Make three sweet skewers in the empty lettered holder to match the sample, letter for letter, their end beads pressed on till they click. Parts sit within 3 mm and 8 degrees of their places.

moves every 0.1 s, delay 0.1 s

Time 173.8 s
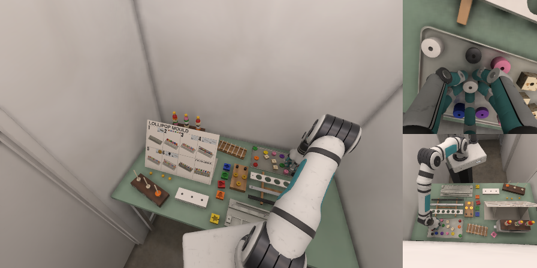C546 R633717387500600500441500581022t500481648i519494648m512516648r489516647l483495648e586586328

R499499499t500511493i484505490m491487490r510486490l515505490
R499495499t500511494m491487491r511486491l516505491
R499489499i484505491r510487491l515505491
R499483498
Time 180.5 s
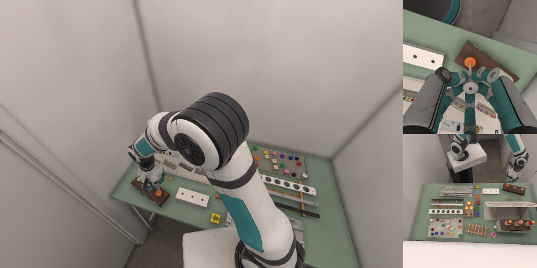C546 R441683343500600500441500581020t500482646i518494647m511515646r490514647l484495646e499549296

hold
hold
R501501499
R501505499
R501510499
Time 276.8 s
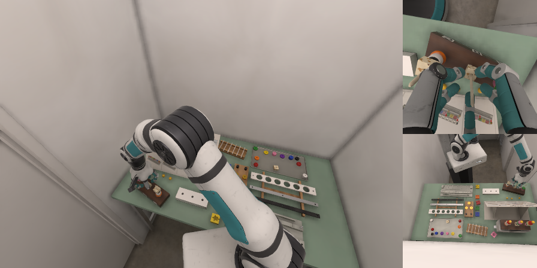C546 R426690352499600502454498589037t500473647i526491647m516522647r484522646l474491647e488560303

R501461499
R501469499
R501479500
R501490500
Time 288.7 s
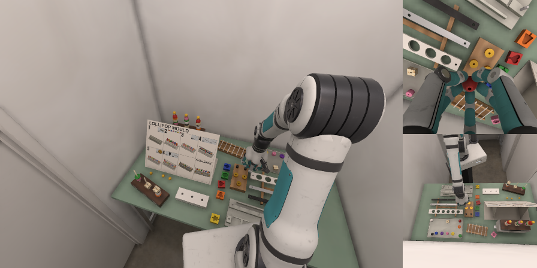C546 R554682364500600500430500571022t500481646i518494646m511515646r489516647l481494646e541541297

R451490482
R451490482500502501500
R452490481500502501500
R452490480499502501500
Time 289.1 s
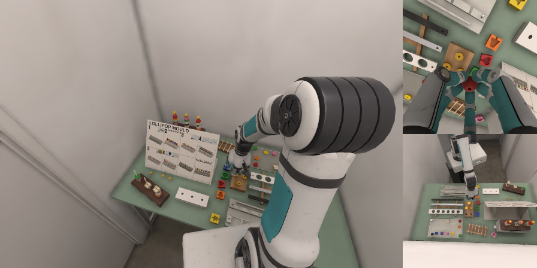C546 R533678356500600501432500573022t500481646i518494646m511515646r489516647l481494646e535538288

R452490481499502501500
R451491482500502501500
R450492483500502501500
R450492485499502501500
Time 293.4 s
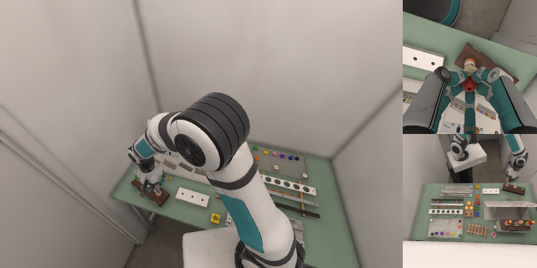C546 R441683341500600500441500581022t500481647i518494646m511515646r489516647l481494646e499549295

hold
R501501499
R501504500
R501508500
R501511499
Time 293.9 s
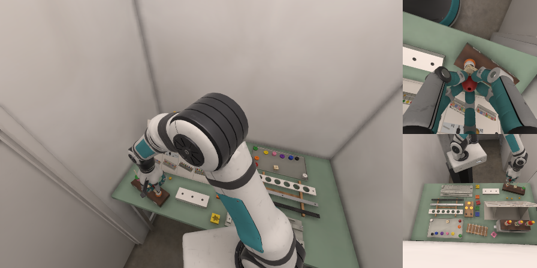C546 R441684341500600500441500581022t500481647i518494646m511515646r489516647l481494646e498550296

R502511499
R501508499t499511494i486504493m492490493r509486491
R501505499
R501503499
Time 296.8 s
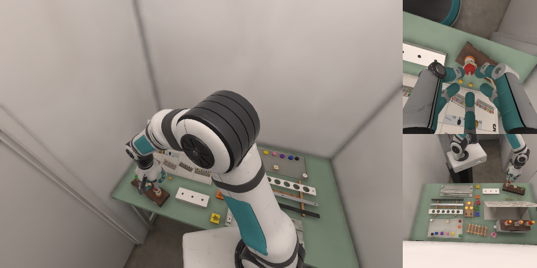C546 R441677341500600500441500581038t500473646i526492647m516522646r484522646l475491647e502547293

Rt500497501i505499502m502503501r498502501l495499502
Rt500482505i519494505m511515505r489514505l477493506
Rt500461506i558481500m524533506r476533506l451484503
Rt500448501i577475485m531543501r469543501l432478490
Rt500455496i566478479m527537496r473537496l441481483
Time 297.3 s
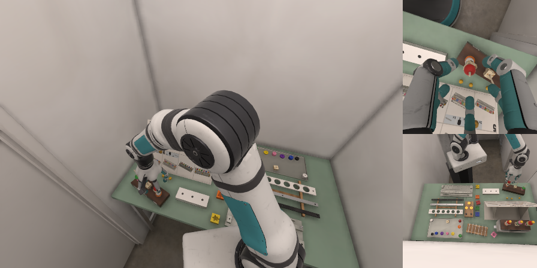C546 R441677341500600500441500581107t500437653i573476651m536549653r464549653l433478652e502547293

Rt500473494m517524494r483524494l462488484
Rt500488496i515495489l482494489
Ri506498494l488496491
Ri503499497r499501499l491497493
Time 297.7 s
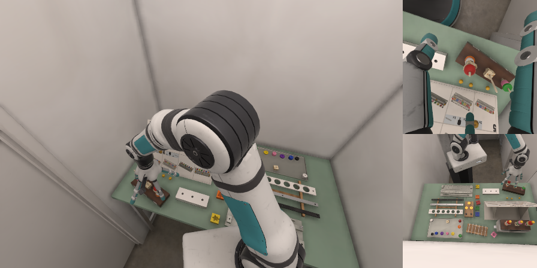C546 R441677341500600500441500581158t500410647i611464631m553572647r448573647l394465635e502547293

hold
R503499499t500506500m498498500r502498500
R507499499500501500500t500510500m496495500r504495500
R514498500500502500500t500512500m495492500r505493500
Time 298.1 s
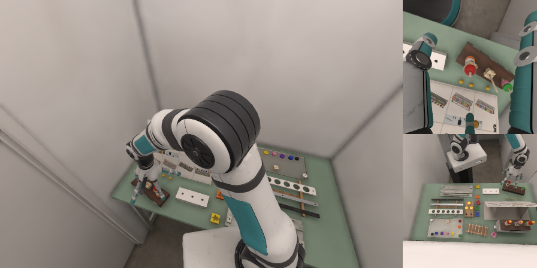C546 R442677341500600500442500581156t500415647i610464631m551570647r449570647l388464630e502546293

R522498500500503500500t500510499m494492499r506491499
R530499499500503500500t500507499m495492499r506492499
R539499500501504500500t500506499m494492499r506492499
R546499500501506500500t500505500m494492500r506492500
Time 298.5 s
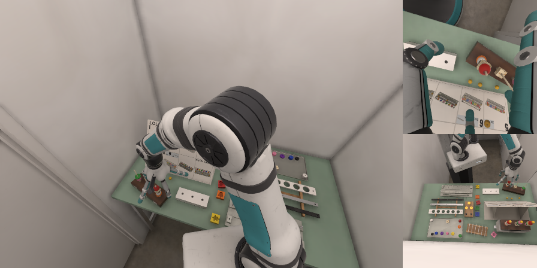C546 R454677341500600500446499584131t500426646i611464631m544560647r457560646l388464630e509543291

R552499500501507500500t500505500m494491500r506491500
R554498500500507500500t500506500m493491500r507490500
R555499500500506500500t500507500m493490500r507490500
R555500502500506499500t500508500m493490500r507490500
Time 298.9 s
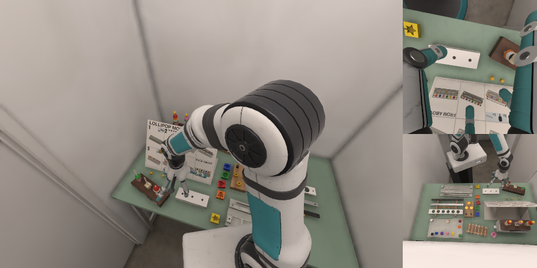C546 R476676341499600501454499589109t500433646i611464631m536550647r464549646l388464630e520539287

R555500504501507499500t500508500m493490500r507491500
R555501506501507499500t500508500m493490500r507490500
R554502508501507499500t500508500m493490500r507490500
R554503510500507499500t500508500m493490500r507490500
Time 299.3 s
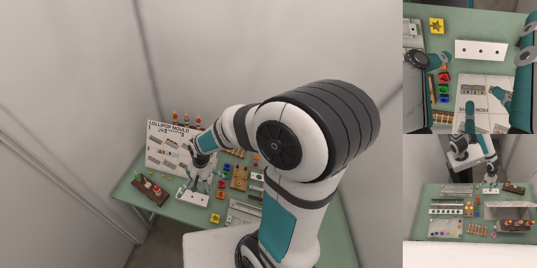C546 R499677344499600502464498593084t500443646i611464631m528538647r472538647l388464630e528537283

R554503512500507499500t500509500m493490500r507490500
R553504514501507499500t500510500m493491500r507491500
R552506517501507499500t500511500m493491500r507491500
R552507518501506499500t500511500m493491500r507491500
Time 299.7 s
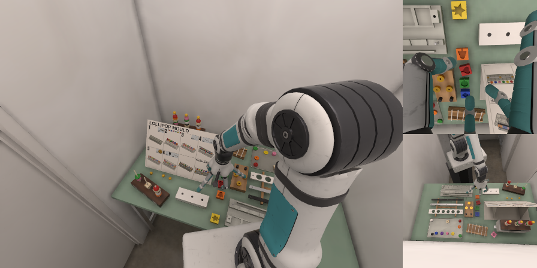C546 R521679350499600502474498596059t500455646i611464631m520527647r480527647l388464630e533537286

R552506520501506499500t500511500m497496500r503496500
R551506521501507499500t500511501m497496500r503496500
R551507521501507499500t500511501
R551507521500507499500t500501499m498498499
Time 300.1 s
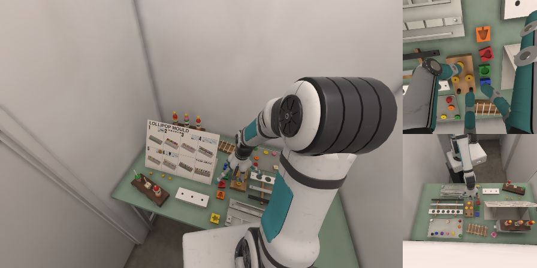C546 R543682358499600503483497599040t500468647i611464631m516522647r485522647l388464630e539539294

R550507521500507499500t500504498i501500499m497495498r503495498l501500500
R550507521501506499500t500503500i502500498m500499500r500499500l499500499
R550506521501506499500t500502500m499499500r501499499
R550506521501507499500t500505498i501500499m498497498r502497498l499500499
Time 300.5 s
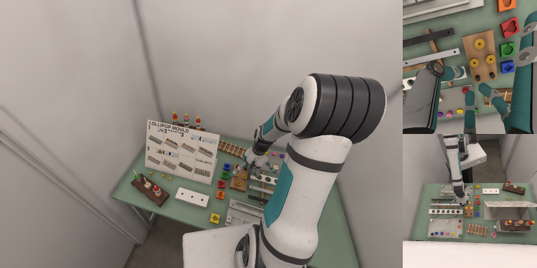C546 R564686367500600503493497600034t500472646i610465632m514519646r486519646l390464632e547544303

R550506521501507499500t500501500i503499497m501501500r499501500l497499497
R550506521501507499500t500499500m500501500r499501500
R550505522501507500500t500502500i502499498m499499500r501499500l497499498
R550506521501506500500t500507497i499500501m496495498r504495498l501500501
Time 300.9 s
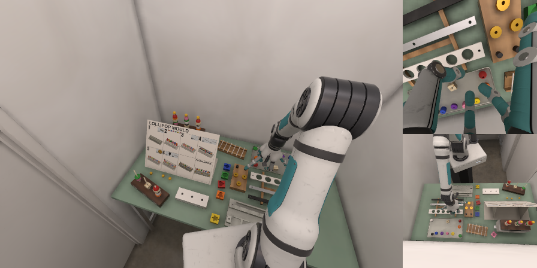C546 R585688376500600504503496600033t500473646i610465632m514519646r486519645l390464632e557550311

R550506520501506499500t500509496i495501504m495493497r505493497l505501504
R549506519500507499500t500507497i494502505l506502505
R549505520500507499500t500496503i504499496m504505502r496505502l496499496
R549506521501507499500m505507503
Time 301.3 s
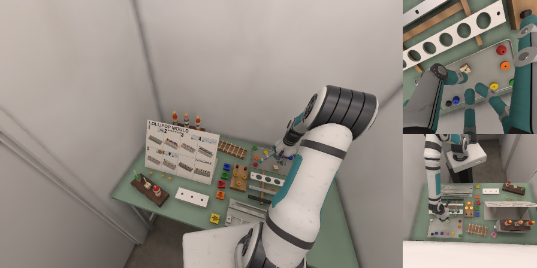C546 R607691385500600504513496599019t500481643i606466636m510514643r490514643l394465635e568560318

R549506521501507499500r495507503
R548506520501507500500i504499496
R547506519501506500500i502499498
R545506517501506499500
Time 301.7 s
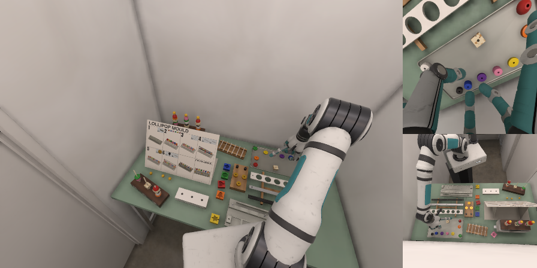C546 R628694393500600504523496597034t500475646i612464629m515520646r485520646l387463629e579573323

R542506516501506499500
R537508514501505499500
R530513512501504499500
R522519510
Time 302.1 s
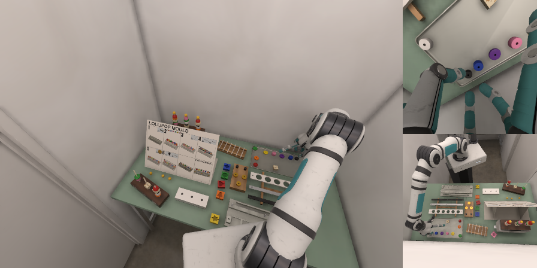C546 R644699400501600505530495595034t500475646i613463629m515520646r485520646l387463629e587587327

R512523507
R505524504
R502521501
R500518500
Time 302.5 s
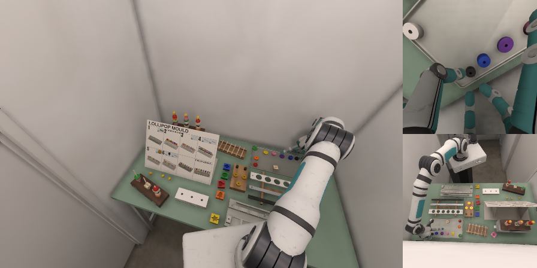C546 R648709402501600505530495595034t500475646i613463629m515520646r485520646l387463629e590598330

R500514500501501500500
R499511499
R499506499500500500500
R499503499
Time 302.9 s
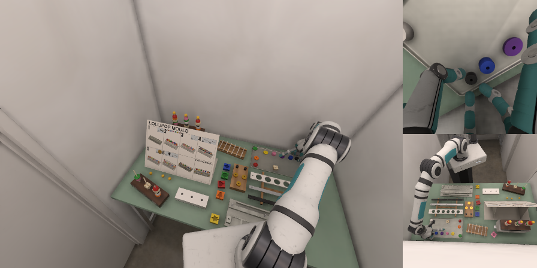C546 R648714402501600505531495595034t500475646i613463629m515520646r485520646l387463629e591602330

hold
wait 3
R499499499
R497499499
R497498499
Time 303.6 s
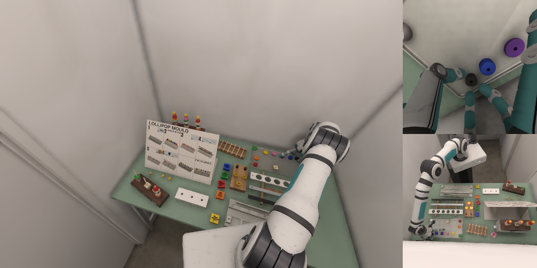C546 R648715402501600505531495595034t500475646i613463629m515520646r485520646l387463629e591602331

hold
hold
hold
R499501498
R499502498
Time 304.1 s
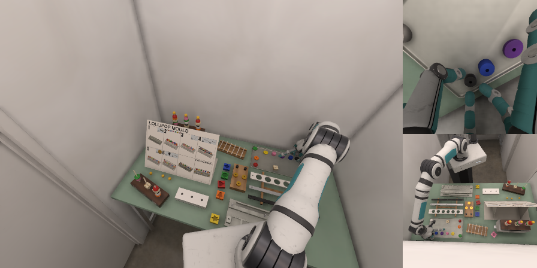C546 R648715402501600505531495595034t500475646i613463629m515520646r485520646l387463629e590602331

R500504498
R500505499
R500504499
R499502499
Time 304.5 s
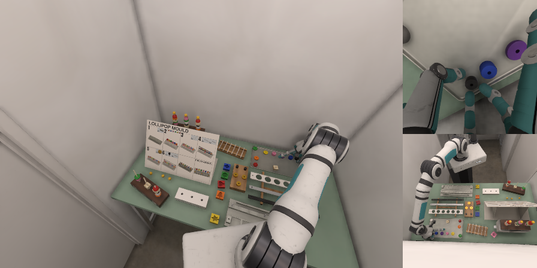C546 R648717402501600505531495595034t500475646i613463629m515520646r485520646l387463629e591603331

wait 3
Rt500499501
hold
R499500499
Rt500498501
hold
hold
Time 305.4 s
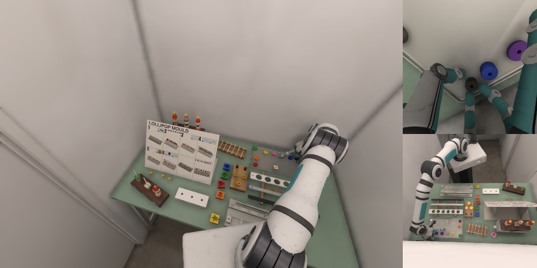C546 R648717402501600505531495595034t500475646i613463629m515520646r485520646l387463629e591604331

R499501499t500503500m499498500r502498500
R499501498t500505500m498497500r502497500
Rr502497500
Rt500504500m497496500r502497500
Rt500504500r503497500
R499501499t500504500m497496500r503497500
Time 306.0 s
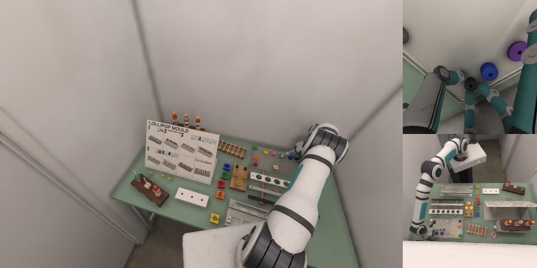C546 R648718402501600505531495595024t500481646i613463629m512517646r487517646l387463629e591604331

Rt500504500m497496500r503496500
Rt500500499m499499499r501499499
Rt500503498i497501503m498497498r502496498l503501503
Rt500506496i494502505m496495496r504494496l506502505
R499500499t500508496i494502505m495494496r504494496
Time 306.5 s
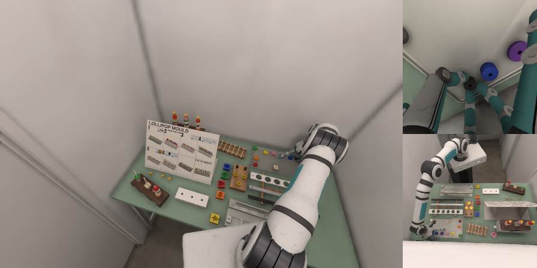C546 R648718402501600505531495595021t500483646i612464630m511515647r489516647l388464630e591604331

R499497499t500509496i494502505m495493496r505493496l506502505
R499493499i494502505r505493496l506502505
R499486498i494502505l506502505
R499479497t500509495i494502504l506502504
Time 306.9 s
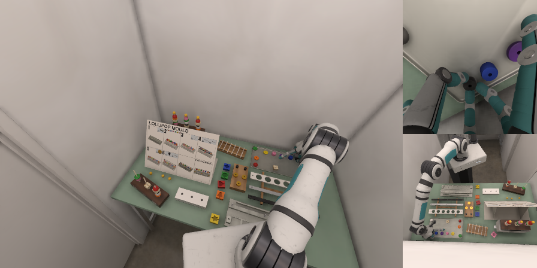C546 R647716402501600505531495595019t500483646i605466636m511515646r489515646l395466636e590601330

R497473496500499500500i494502504l506502504
R494469494500498500500i494502504l507502504
R487467490500497500500i493502504l507502504
R478467487500495500500i493502504l507502504
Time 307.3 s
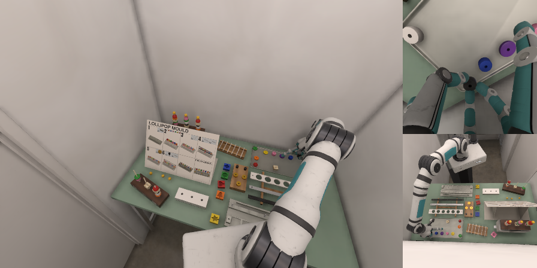C546 R646705400501600505529495596019t500484646i598468641m511515646r489515646l403469641e588590327

R465474483499495500500l507502504
R455483480499495500500i495502502
R450488479499495500500
R449489480500495500500
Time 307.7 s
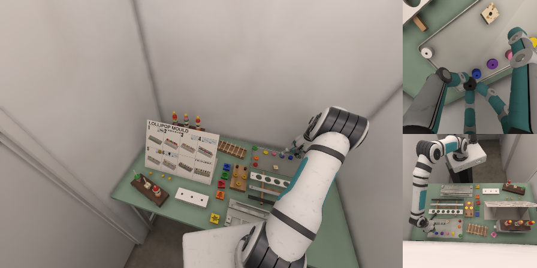C546 R630696393501600505522495597019t500484646i591470644m511515646r489515646l410471645e578572323

R449490481500495500500
R449491480499495501500
R449490479499495501500
R449490479499495501500
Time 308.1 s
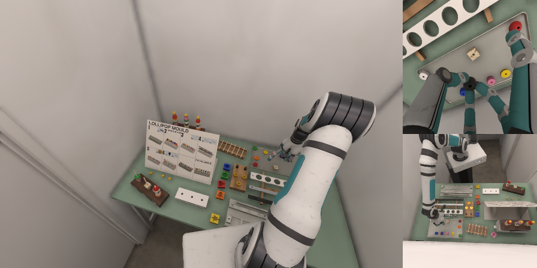C546 R609692385501600505514495599019t500484646i589471645m511515646r489515646l411471645e567559317

R449490479499495500500
R449490479499495500500
R449490480499495501500
R450490480499495501500
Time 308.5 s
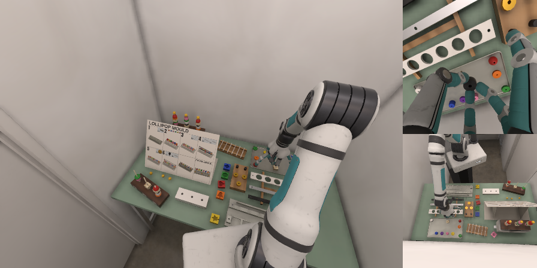C546 R587688377501600504507496600019t500484646i589471645m511515646r489515646l411471645e556550310

R450491480500495501500
R449491480500495501500
R449491479499495501500
R450490479499495500500
